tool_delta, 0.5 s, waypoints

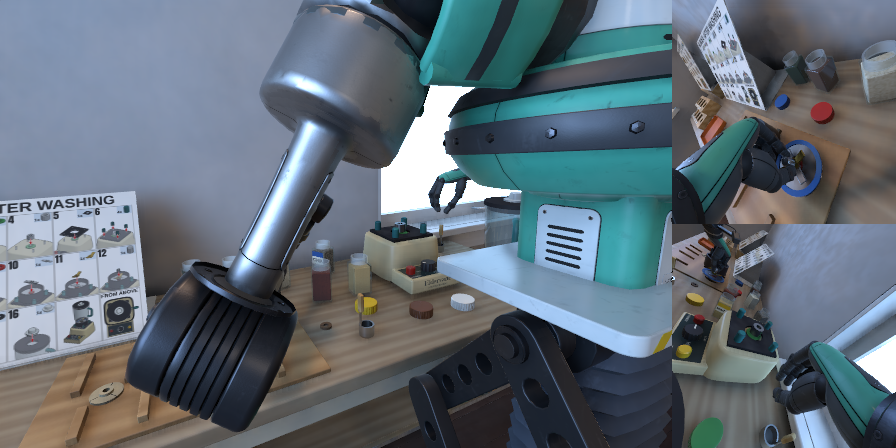R 305 193 942, -26 96 2, -96 -26 6, 10, tips 15 35 124, 21 59 125, 4 60 125, -12 60 122, -27 62 109. L -148 286 573, 0 100 -1, 99 0 -17, 5, tips 15 -31 125, 16 -59 126, 6 -44 74, -10 -41 66, -21 -39 60. Base. Camera 343, -1 24 97, 100 3 0

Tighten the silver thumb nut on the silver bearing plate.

R500500500500500500501t500500500i500500500m500500500r500500500l500500500 L500501502500501549495t501484495i503517494m500500495r500500495l501499496 B500500500
